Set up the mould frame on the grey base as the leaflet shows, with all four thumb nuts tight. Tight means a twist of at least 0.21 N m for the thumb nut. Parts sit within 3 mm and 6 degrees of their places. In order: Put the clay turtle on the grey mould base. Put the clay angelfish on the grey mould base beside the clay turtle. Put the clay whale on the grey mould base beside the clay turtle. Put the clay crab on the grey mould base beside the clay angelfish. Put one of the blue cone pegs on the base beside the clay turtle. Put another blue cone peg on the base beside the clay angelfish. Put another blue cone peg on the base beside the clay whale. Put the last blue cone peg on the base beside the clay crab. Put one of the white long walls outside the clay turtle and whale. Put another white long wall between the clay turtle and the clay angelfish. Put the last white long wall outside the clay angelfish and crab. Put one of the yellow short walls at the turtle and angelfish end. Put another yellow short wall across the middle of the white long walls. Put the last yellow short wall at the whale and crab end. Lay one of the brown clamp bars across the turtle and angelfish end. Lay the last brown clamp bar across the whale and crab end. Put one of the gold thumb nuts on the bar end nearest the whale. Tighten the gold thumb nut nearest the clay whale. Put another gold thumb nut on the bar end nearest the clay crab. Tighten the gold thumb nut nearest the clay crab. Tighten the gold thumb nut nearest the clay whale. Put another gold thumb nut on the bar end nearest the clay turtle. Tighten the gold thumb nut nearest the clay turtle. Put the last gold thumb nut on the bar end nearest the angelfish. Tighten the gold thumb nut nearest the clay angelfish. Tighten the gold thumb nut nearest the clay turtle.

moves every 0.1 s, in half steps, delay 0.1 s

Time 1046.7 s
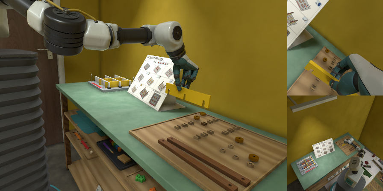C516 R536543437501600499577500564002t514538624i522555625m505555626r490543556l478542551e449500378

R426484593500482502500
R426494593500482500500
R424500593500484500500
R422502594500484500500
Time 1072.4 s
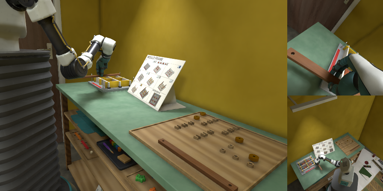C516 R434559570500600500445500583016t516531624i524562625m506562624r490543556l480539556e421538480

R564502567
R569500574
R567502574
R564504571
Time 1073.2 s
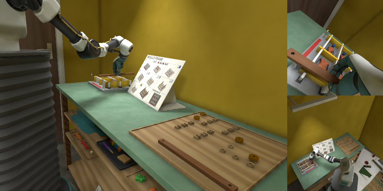C516 R456562595499600499445500583016t516531624i524562625m506562624r490543556l480539556e430515509

hold
hold
hold
hold
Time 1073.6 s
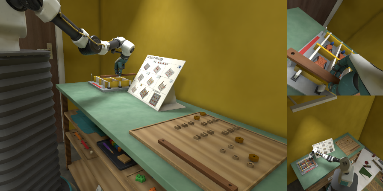C516 R457562596500600500445500583016t516531624i524562625m506562624r490543556l480539556e430513510

R502502498
hold
hold
R501500496
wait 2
R503510493503500504500
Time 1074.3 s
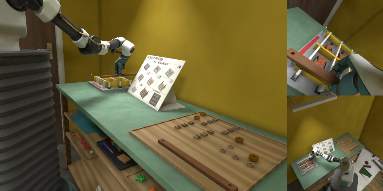C516 R457563596500600500445500583016t516531624i524562625m506562624r490543556l480539556e430512510

R505516493503500506500
R505514493501500506500
hold
R501500496
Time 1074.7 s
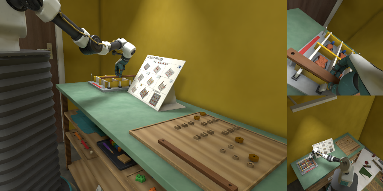C516 R457565595497600500445498583016t516531624i524562625m506562624r490543556l480539556e431511511

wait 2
R502500498
R500502498
R500506498
R499514496
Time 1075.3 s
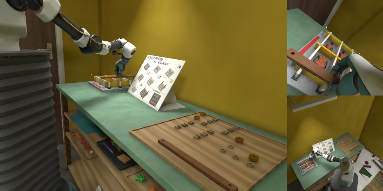C516 R457565595497600500445498583016t516531624i524562625m506562624r490543556l480539556e431511511

R501516496
R501514496502500500500
R502508498
R499504496
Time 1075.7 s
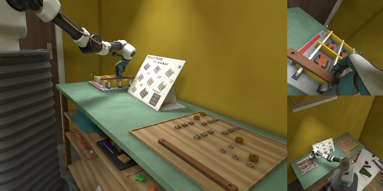C516 R457568595497600501445498583016t516531624i524562625m506562624r490543556l480539556e431511511

hold
hold
hold
hold
R502502498
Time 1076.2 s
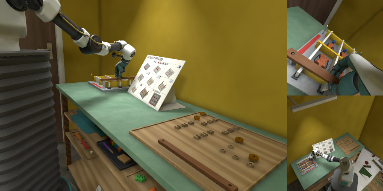C516 R457568595497600501445498583016t516531624i524562625m506562624r490543556l480539556e431511511

R502504498
R501508496
R499510496
R499510496
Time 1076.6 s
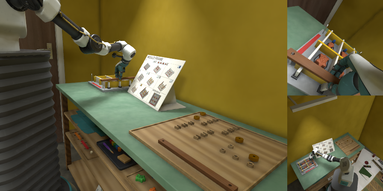C516 R457570595497600501445498583016t516531624i524562625m506562624r490543556l480539556e431511511

hold
hold
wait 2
R501502496
R501504496
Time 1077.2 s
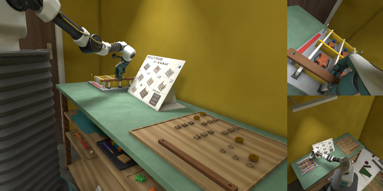C516 R457570596497600501445498583016t516531624i524562625m506562624r490543556l480539556e431510512

R501508496
R499508496
R499508496
hold
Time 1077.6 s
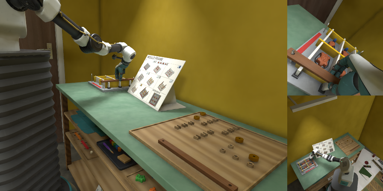C516 R457572596497600501445497583016t516531624i524562625m506562624r490543556l480539556e431510512

hold
Rt502516495i498491497m500493497l500499501
Rt501506499i499497499m500498499
Rt500499500i500501500m500501500l500501500
Rt500497500i500503500m500503500l500501499
Rt500495500i500505500m500505500
Rt500493500i500507500m500507500r500498503l500500502
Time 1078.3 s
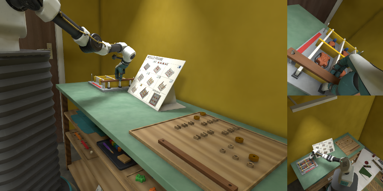C516 R457572596497600501445498583022t516528624i524566626m507566625r490543556l479539556e431510512

Ri500505500m500504501r500499503l500500502
Rt499493501i500502500r500498507l500500503
R501496496t499498500
R501474496t500501500r500500504
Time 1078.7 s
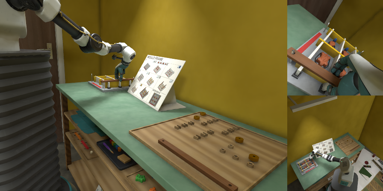C516 R457572596497600501445498583033t515522624i524570626m507570625r490541562l479539558e431510512

R501448494t500502500r500500502
R500444478r500500502
R498462464
R499484468
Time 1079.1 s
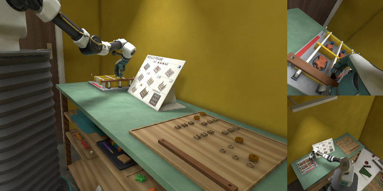C516 R457563593498600501445498583031t515523624i524570626m507570626r490541565l479539559e431516506

hold
R501500496
hold
hold
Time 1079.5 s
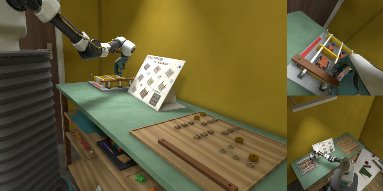C516 R457562591497600501445498583031t515523624i524570626m507570626r490541565l479539559e432517505

B498499497
B493495488
B485489475
R505498491502500500500 B477484462
